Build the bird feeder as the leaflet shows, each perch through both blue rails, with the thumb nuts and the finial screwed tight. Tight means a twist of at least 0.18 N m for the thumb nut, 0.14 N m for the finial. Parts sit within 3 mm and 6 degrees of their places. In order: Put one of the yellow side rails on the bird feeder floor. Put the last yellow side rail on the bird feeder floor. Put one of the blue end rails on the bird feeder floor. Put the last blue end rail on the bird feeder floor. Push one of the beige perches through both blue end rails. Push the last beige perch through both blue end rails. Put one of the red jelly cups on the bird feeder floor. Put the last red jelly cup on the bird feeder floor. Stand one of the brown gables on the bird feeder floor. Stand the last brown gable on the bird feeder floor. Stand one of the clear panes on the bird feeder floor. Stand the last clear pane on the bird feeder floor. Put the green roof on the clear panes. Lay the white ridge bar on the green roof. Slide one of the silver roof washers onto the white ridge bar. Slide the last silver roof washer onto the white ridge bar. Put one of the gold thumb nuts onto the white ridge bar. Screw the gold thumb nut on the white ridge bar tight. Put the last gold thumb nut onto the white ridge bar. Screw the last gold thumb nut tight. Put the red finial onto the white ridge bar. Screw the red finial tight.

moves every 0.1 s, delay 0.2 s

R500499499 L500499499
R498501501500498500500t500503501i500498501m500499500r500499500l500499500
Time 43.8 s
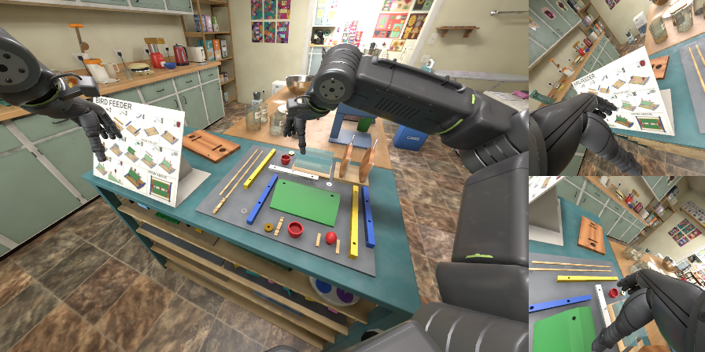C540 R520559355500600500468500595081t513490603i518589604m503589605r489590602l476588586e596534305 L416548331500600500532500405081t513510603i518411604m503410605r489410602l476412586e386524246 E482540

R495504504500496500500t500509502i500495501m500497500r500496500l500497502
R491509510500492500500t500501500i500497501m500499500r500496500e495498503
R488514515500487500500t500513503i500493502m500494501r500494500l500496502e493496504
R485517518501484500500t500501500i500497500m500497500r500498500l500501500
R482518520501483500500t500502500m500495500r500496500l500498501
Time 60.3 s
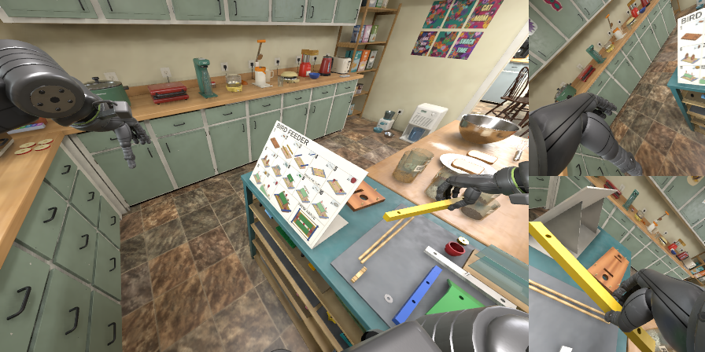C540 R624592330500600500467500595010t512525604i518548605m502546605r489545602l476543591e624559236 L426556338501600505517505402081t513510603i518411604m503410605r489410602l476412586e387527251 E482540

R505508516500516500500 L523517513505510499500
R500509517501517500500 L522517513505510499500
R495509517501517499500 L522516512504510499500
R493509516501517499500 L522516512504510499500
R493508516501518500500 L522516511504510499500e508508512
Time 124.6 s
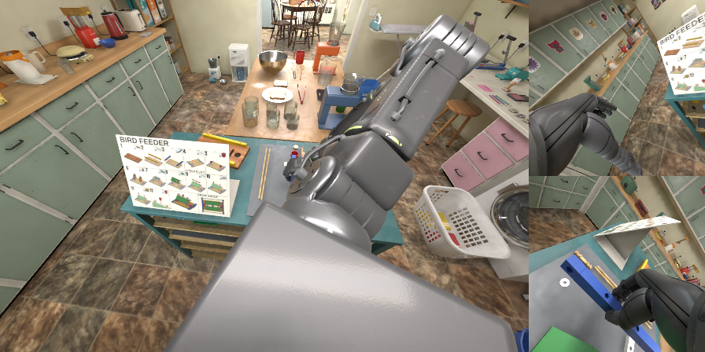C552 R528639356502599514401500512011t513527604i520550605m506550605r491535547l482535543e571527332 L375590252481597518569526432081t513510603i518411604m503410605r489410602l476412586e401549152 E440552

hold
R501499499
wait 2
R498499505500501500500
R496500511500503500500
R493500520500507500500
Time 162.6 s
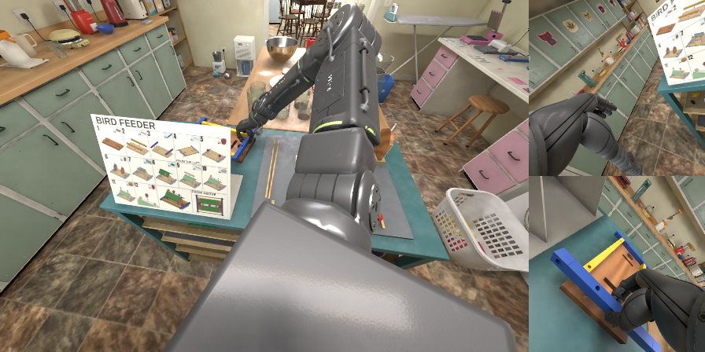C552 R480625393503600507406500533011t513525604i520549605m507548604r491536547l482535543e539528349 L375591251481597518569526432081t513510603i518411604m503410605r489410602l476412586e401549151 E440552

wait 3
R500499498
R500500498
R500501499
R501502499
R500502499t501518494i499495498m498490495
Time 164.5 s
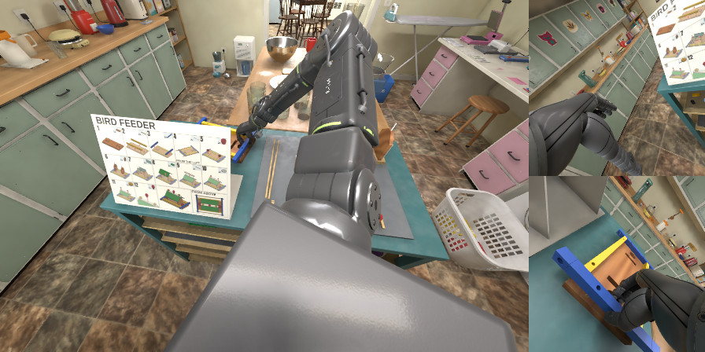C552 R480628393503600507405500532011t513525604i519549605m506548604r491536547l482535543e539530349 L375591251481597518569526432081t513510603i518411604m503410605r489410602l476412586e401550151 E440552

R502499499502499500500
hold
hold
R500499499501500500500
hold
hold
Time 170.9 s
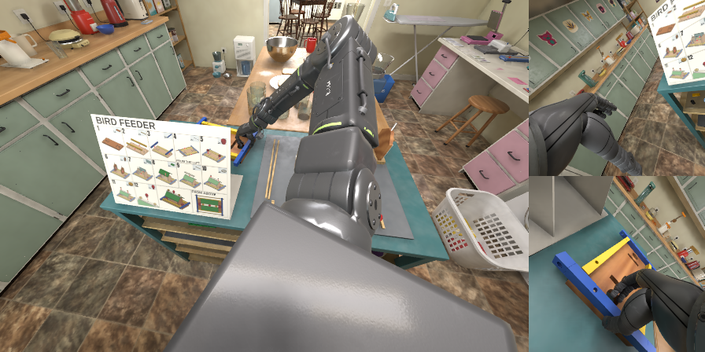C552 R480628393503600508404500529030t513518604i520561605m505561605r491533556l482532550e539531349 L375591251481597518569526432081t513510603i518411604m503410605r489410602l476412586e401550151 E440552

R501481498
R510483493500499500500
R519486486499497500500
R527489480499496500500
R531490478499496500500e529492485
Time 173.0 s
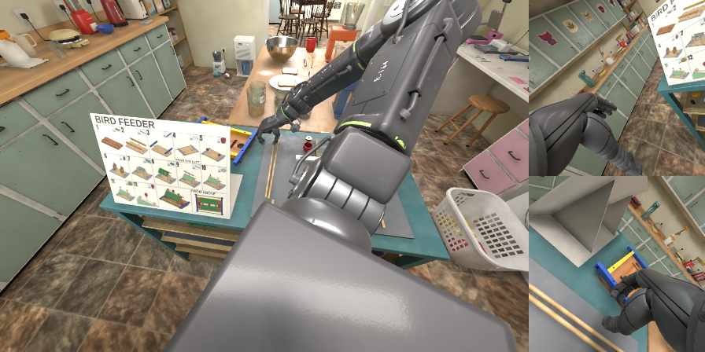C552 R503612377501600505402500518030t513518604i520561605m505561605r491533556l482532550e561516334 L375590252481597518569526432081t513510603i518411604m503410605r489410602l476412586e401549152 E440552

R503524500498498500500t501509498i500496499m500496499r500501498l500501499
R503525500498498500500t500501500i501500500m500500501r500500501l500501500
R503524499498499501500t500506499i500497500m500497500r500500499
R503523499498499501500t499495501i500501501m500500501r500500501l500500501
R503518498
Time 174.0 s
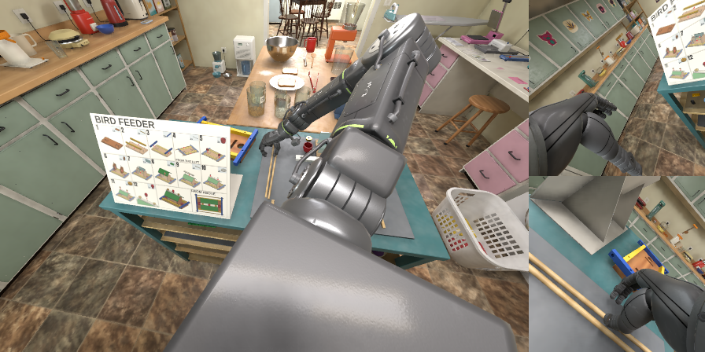C552 R505629378500600500401500514024t512521604i520558605m505558605r491534555l482533550e561529340 L375590252481597518569526432081t513510603i518411604m503410605r489410602l476412586e401549151 E440552

hold
R500500499
R500501499
R500503500
R499504500
R499505499
R499505498
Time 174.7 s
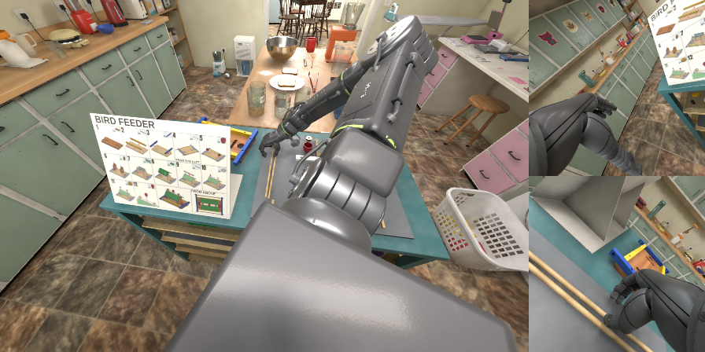C552 R505630378500600500401500514024t512521604i520558605m505558605r491534555l482533550e561530340 L375590252481597518569526432081t513510603i518411604m503410605r489410602l476412586e401549152 E440552

R500505498
R500505499
hold
hold
R502500499
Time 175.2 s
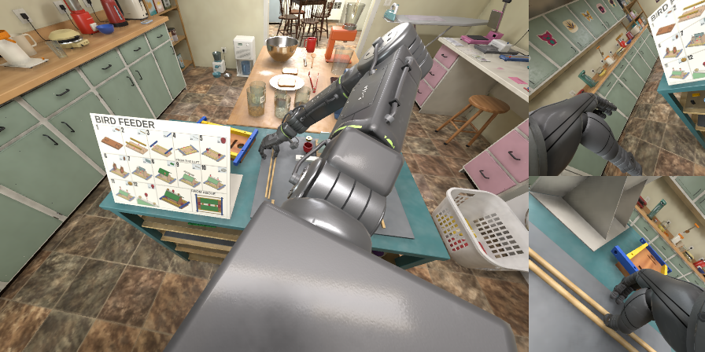C552 R505632378500600500401500514024t512521604i520558605m505558605r491534555l482533550e561532341 L375590252481597518569526432081t513510603i518411604m503410605r489410602l476412586e401549152 E440552

R503500498
R505500498
R505500498
R506500497
R506500497
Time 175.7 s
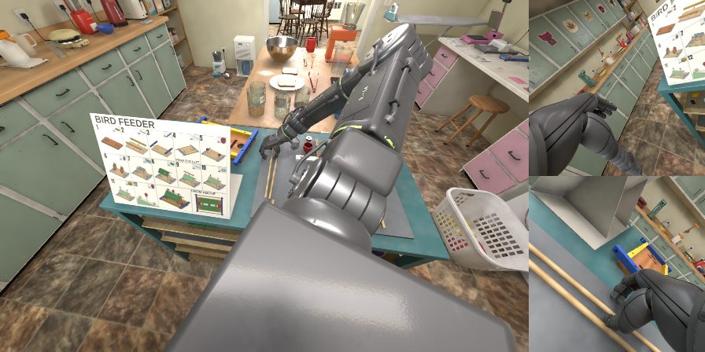C552 R506633378500600500401500514024t512521604i520558605m505558605r491534555l482533550e561533341 L375590252481597518569526432081t513510603i518411604m503410605r489410602l476412586e401549151 E440552

hold
R503501498
R501502499
hold
R501503500
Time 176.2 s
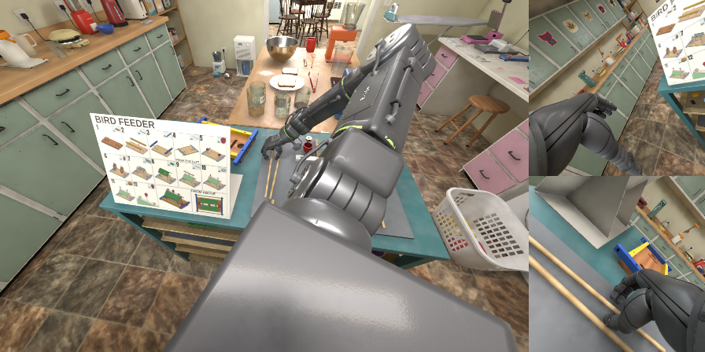C552 R507633377500600500401500514024t512521604i520558605m505558605r491534555l482533550e562533341 L375590252481597518569526432081t513510603i518411604m503410605r489410602l476412586e401549152 E440552

hold
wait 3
R500502500
R499501500
Rt501501501
Ri500500501m500501500
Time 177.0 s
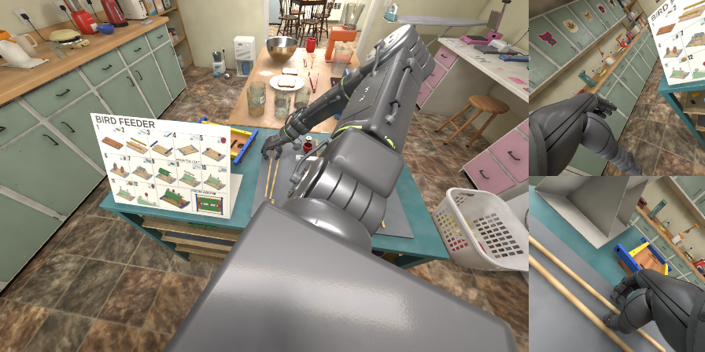C552 R507633378500600500401500514024t512521604i520558605m505557605r491534555l482533550e562533341 L375590252481597518569526432081t513510603i518411604m503410605r489410602l476412586e401549152 E440552

R500501499
Rt500502500
hold
Ri500500499
hold
Rt500506499i500495499m500497500
Rt500508499m500495500
Ri500496500
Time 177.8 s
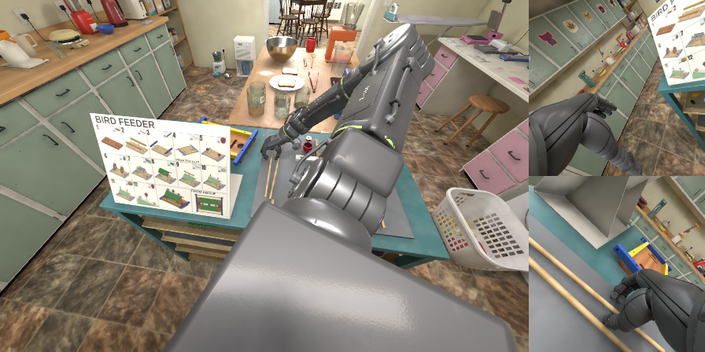C552 R507633378500600500401500514025t513520605i520557605m505558605r491534555l482533550e561533341 L375590252481597518569526432081t513510603i518411604m503410605r489410602l476412586e401549152 E440552

Ri500496500m500495500
Rt500506500m500495500
Ri500496500m500495500
Rt500506499i500496500m500495500
Rt500508499i500496500m500495500
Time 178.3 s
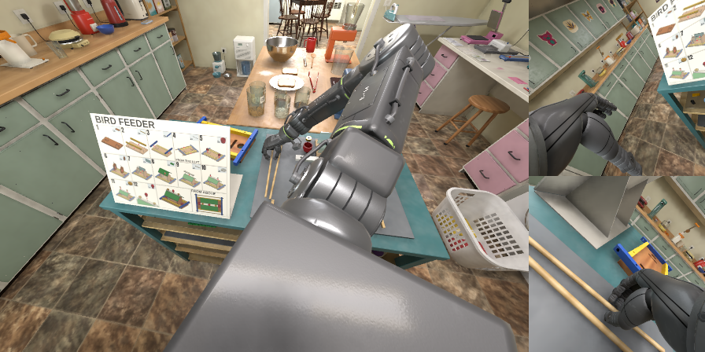C552 R507633378500600500401500514013t513525605i520551605m505550605r491534555l482533550e561533341 L375590252481597518569526432081t513510603i518411604m503410605r489410602l476412586e401549152 E440552

Rt500509499i500496500m500495500
Ri500496500m500495500
Rt500502499i500496500m500499499
Rt500506498i500499500m500498499
Rt501511497i499499499m500496498r500500499l500500499
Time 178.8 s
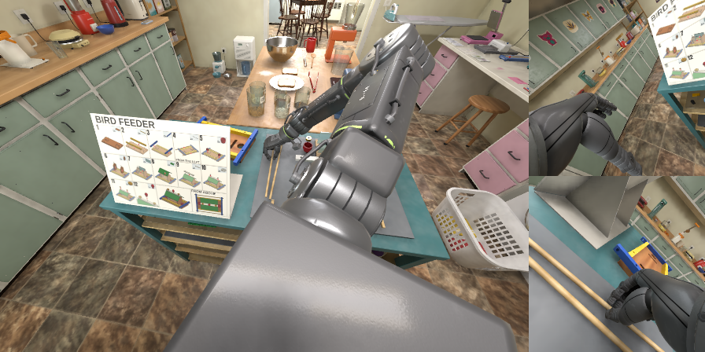C552 R507633378500600500401500514004t513528606i520545605m505545606r491534555l482533550e561533341 L375590252481597518569526432081t513510603i518411604m503410605r489410602l476412586e401549152 E440552

Rt501513496r500500498l500500498
Rt501512497i499498499
Rm499495498r500500498l500500498
Rt501510497i500497499r500500498l500500498
Rr500500498
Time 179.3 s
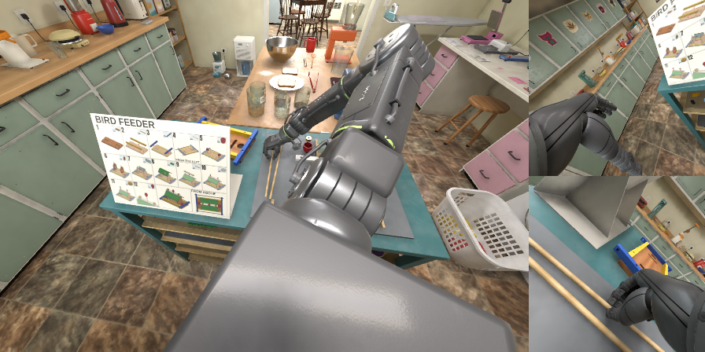C552 R507633378500600500401500514003t513530605i519545605m506545606r491534553l482533548e561533341 L375590252481597518569526432081t513510603i518411604m503410605r489410602l476412586e401549152 E440552

hold
R500501499
R500500499r500501499l500501499
R500498499
R499496499
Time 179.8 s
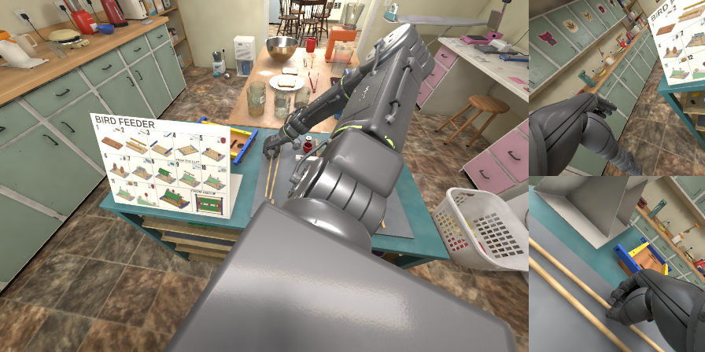C552 R507633377500600500401500514002t513530605i520545605m505545606r491534551l482533546e561533341 L375590252481597518569526432081t513510603i518411604m503410605r489410602l476412586e401549152 E440552

R500495499
R500494499
R501494499
R501494500t500505498r500500499
R501495499t500506498i499498499m500497498l501500499
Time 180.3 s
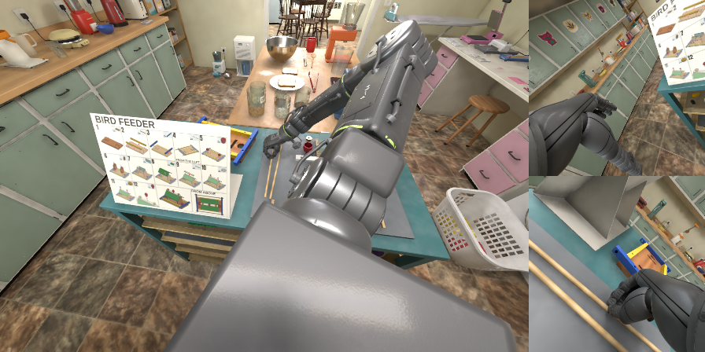C552 R507631377500600500401500514000t513536603i520544605m505542605r491535551l482534546e562531341 L375590252481597518569526432081t513510603i518411604m503410605r489410602l476412586e401549152 E440552

Rt501507498i499497499r500501498
R500497498t501508497m500496498l500501498
Rt501508497i499496499r500501498
Rt501508497r500501498
Rm499496498l500500499
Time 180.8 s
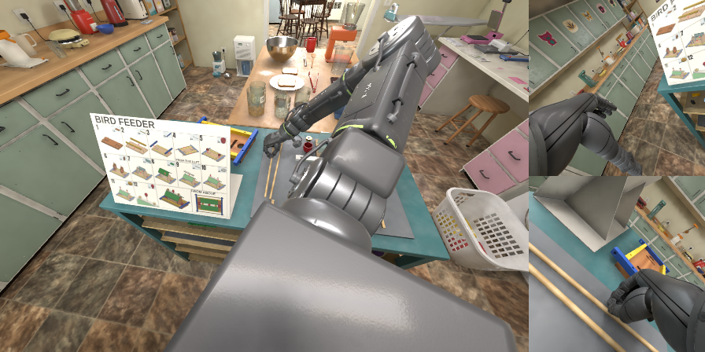C552 R507630377500600500401500514000t513537603i519544605m506542604r491535549l482535544e562530340 L375590252481597518569526432081t513510603i518411604m503410605r489410602l476412586e401549152 E440552

Rt500508497
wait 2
Rt501507497i500498499m500497498
Rt500496501i501510502m499493492
Rt499476504i499526503m499489478r500500501l500500501
Rt499465503i497537501m501492465r500500503
Rt498460499i495532498m501499469r500499504l500499504
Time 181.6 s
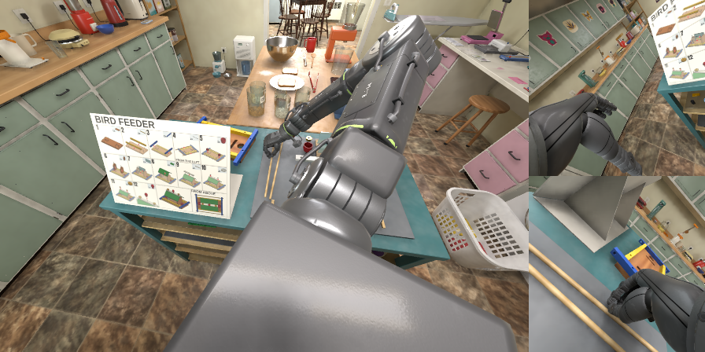C552 R507630377500600500401500514000t513536603i520548606m503538601r492536547l482535543e562530340 L375590252481597518569526432081t513510603i518411604m503410605r489410602l476412586e401549152 E440552

Rt500473497i496522496m500505480r500498506l500499504
Rt500483497i495511497r500498505
Ri497505498m500502496
Rm500501499r500500502l501499503
Rt500505501i499498501
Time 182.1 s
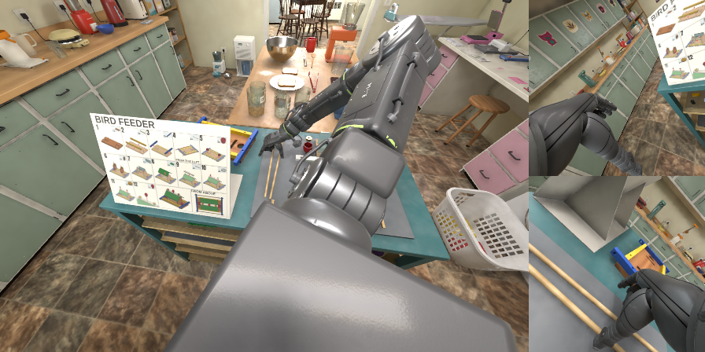C552 R507630377500600500401500514057t512492604i514588604m505536563r492534554l481534547e562530340 L375590252481597518569526432081t513510603i518411604m503410605r489410602l476412586e401549152 E440552

Rt500509499i499494500r500500501
Rt501513494i500488492
Rt500512488i500488489
Rt500511488i500489487
Rt500511491i500490492
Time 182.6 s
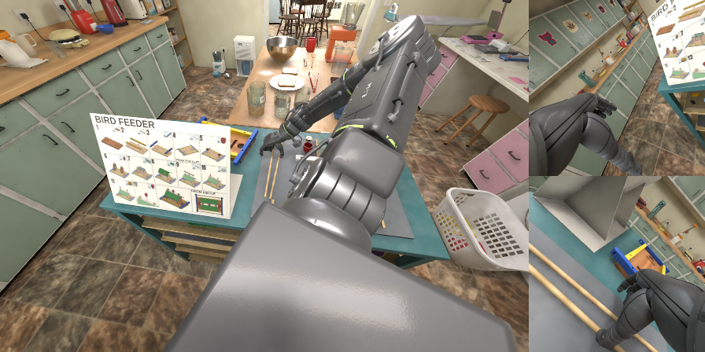C552 R507630377500600500401500514041t513502601i513576602m505536563r492534556l482533550e562530340 L375590252481597518569526432081t513510603i518411604m503410605r489410602l476412586e401549152 E440552

Rt501511496i501489497
Rt501509498i501490499
Rt501510500i501492500
Rt500501500i500499499m500500499r500500499
Rt499495500i500499500m501500500r500499500
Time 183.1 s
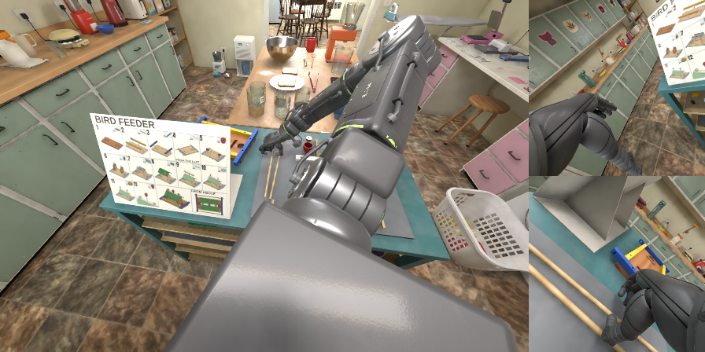C552 R507630377500600500401500514018t514518590i514560592m505536563r492534556l482533550e562530340 L375590252481597518569526432081t513510603i518411604m503410605r489410602l476412586e401549152 E440552

Rt500498500i500497500r500499500
Rt500502500r500500501
Rt501504500r500501500
Rt501504500m499500500
Rt501504500
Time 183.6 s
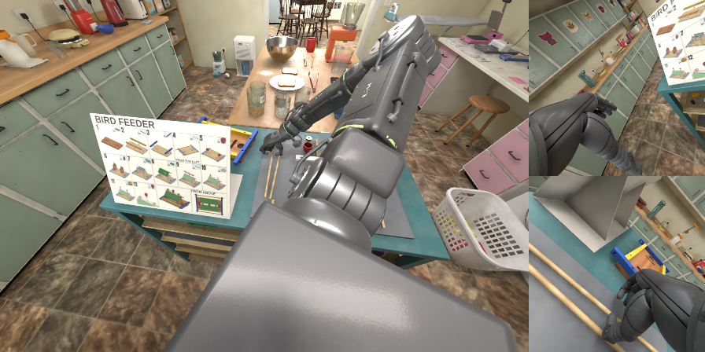C552 R507630377500600500401500514014t514519591i514556592m506536563r492533556l482533550e562530340 L375590252481597518569526432081t513510603i518411604m503410605r489410602l476412586e401549152 E440552

Rt500501499i500497499
Rt500500499i500499500
Ri500499500
Rt500503499i500497499m500500499r500500499l500500499
Rt500500501i500501500m500501500r500499500l500499500
Rt500502500i500498499m500500499r500500499l500500499
Rt500501501i500502501m500500501r500500501l500500501
Rt500501500
hold
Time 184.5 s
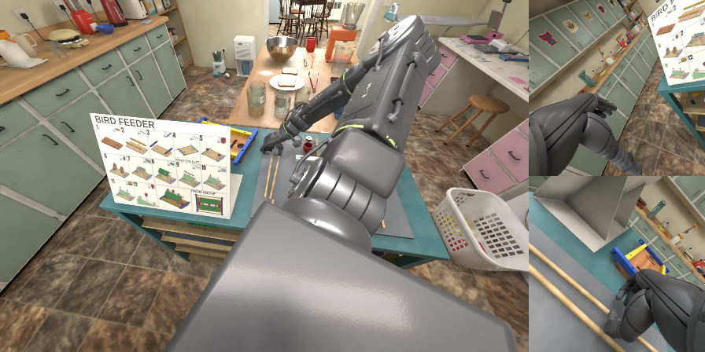C552 R507630377500600500401500514009t514524590i515553591m505536562r492534555l482533550e562530340 L375590252481597518569526432081t513510603i518411604m503410605r489410602l476412586e401549152 E440552

hold
R500499499t499495501i499505500
R499499499t499491500i498510500
R497499499t498486502i498515501
R496500499t499490501
R495499499t499492501
R495499500
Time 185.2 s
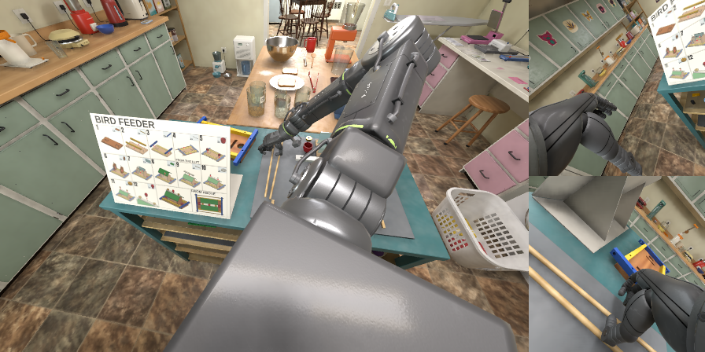C552 R506630377500600500401500514025t513514592i513567593m505536563r492534556l482533551e561530340 L375590252481597518569526432081t513510603i518411604m503410605r489410602l476412586e401549152 E440552

R495499500
R496499500
R497499500
R498499499
R499499499
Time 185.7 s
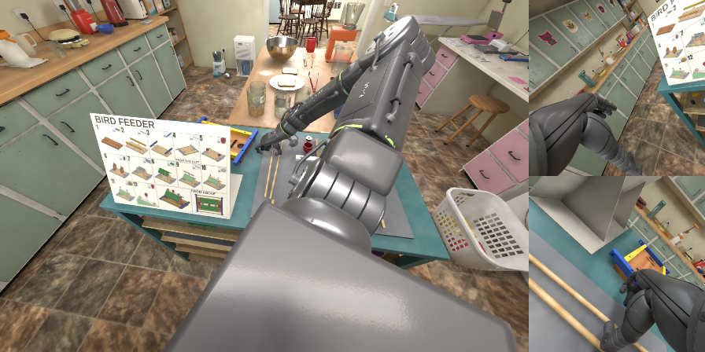C552 R504630378500600500401500514033t512508592i513571593m505536563r492534556l482533551e560530341 L375590252481597518569526432081t513510603i518411604m503410605r489410602l476412586e401549151 E440552

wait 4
R500500499
R500501499
R501503498
R501505498
R501506499
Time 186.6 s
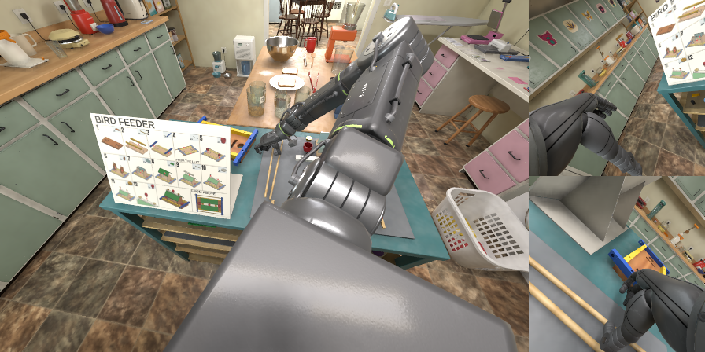C552 R503630378500600500401500514033t512508592i513571593m505536563r492534556l482533551e560531341 L375590252481597518569526432081t513510603i518411604m503410605r489410602l476412586e401549152 E440552

R501506500
R501507500
R501507499
R501507498
R501506498
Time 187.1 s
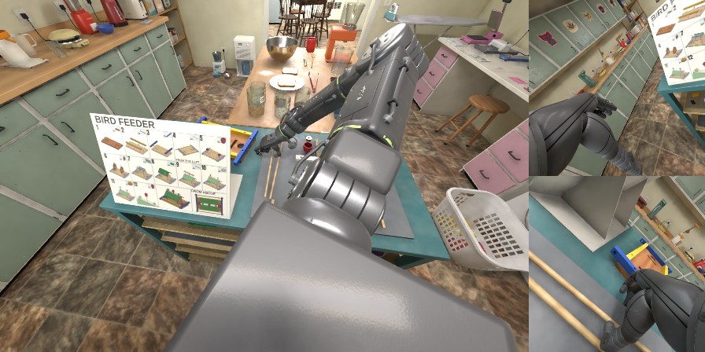C552 R503633378500600500401500514033t512508592i513571593m505536563r492534556l482533551e560533342 L375590252481597518569526432081t513510603i518411604m503410605r489410602l476412586e401549151 E440552

R502504498
R503502498
R505500498
R506499497
R506498497
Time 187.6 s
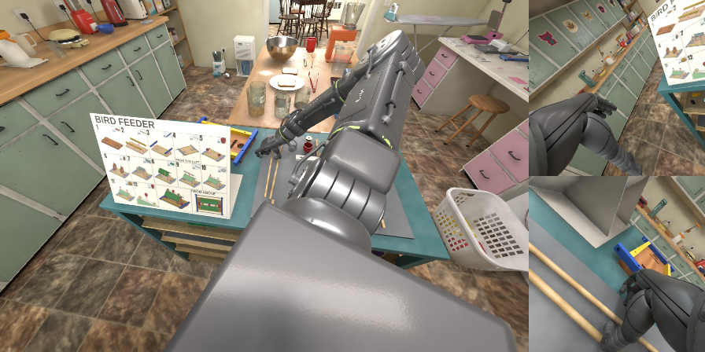C552 R504635378500600500401500514033t512508592i513571593m505536563r492534556l482533551e560535342 L375590252481597518569526432081t513510603i518411604m503410605r489410602l476412586e401549151 E440552

R506498498
R506499498
R506500498
R506500498
R506501499
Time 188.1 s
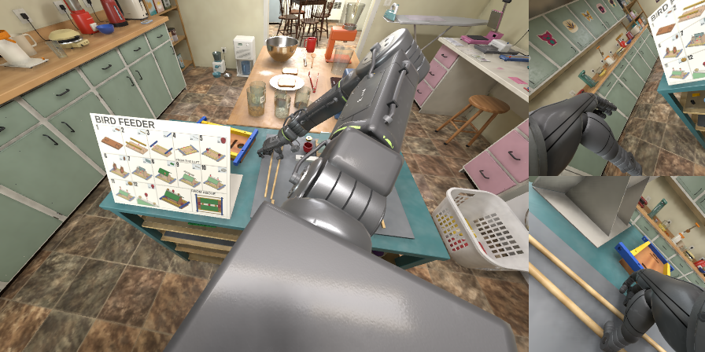C552 R506635377500600500401500514033t512508592i513571593m505536563r492534556l482533551e561534342 L375590252481597518569526432081t513510603i518411604m503410605r489410602l476412586e401549152 E440552

R506501499
R506501498
R506502498t501498501
R506502498
R506502499
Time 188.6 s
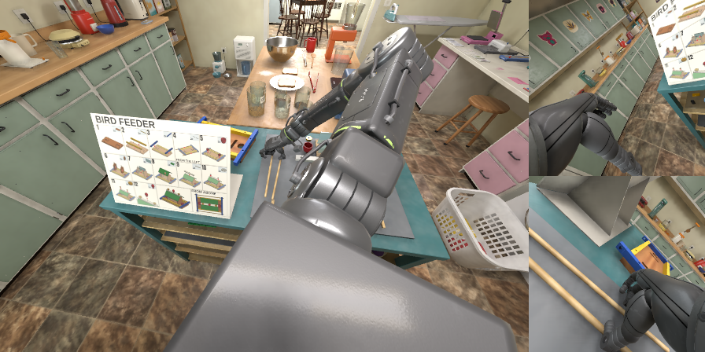C552 R508635377500600500401500514032t512509591i513571593m505536563r492534556l482533551e562534341 L375590252481597518569526432081t513510603i518411604m503410605r489410602l476412586e401549152 E440552

R506503499
R506502499t501498501
R506502499
Rt500497501
Rt500501500i500498499
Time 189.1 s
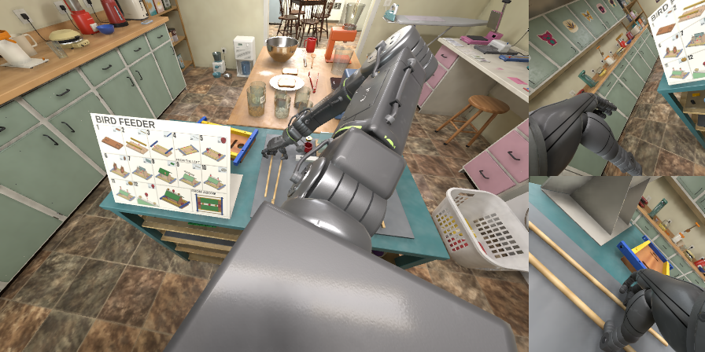C552 R511635377501600500401501514032t513509591i513571593m505536563r492534556l482533551e563533341 L375590252481597518569526432081t513510603i518411604m503410605r489410602l476412586e401549152 E440552

R499503500t501507499i501492498
R496503501t501511499i501489499
R494503501t501510499i501490499
R493502501t501507500i500497500
R493501500t500500499i500499499m500500499r500500499l500500499
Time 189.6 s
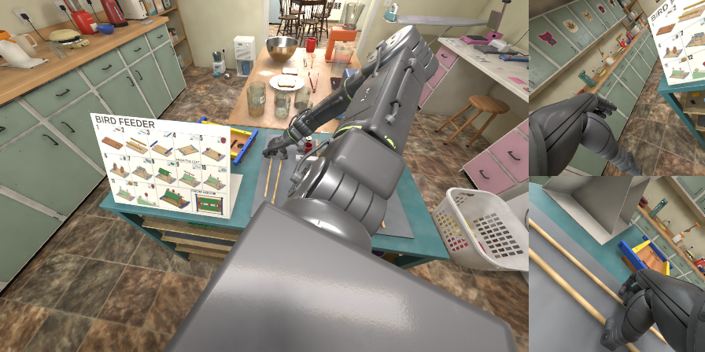C552 R511635377501600500401501514023t513514591i513564591m505536563r492534556l482533551e563533341 L375590252481597518569526432081t513510603i518411604m503410605r489410602l476412586e401549152 E440552

R494500500t500501499i500497498m500500497r500500497l501500498
R494500500t501502499i501494498
R496499500t501504499i501494498m500500497l501500498
R497499500t501505499i501495499m500500497r500500498l500500498
Rt500505500i500496500r500500498l500500498
